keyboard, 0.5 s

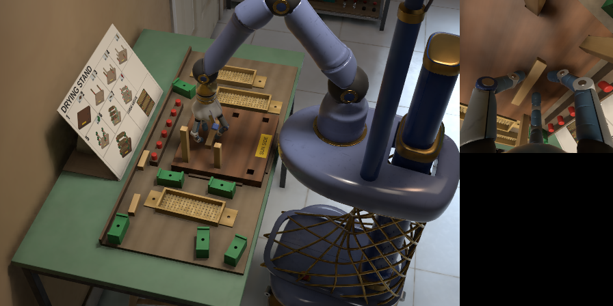R -68 1346 1318, 0 100 0, -97 0 23, 43, tips 0 -30 146, 25 15 146, -25 15 146. Base. Camera 1420, 0 74 68, 100 0 0

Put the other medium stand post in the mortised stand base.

> d1 f13 x25 thumb 0 10 -1 index -10 -7 -1 middle 10 -6 -1
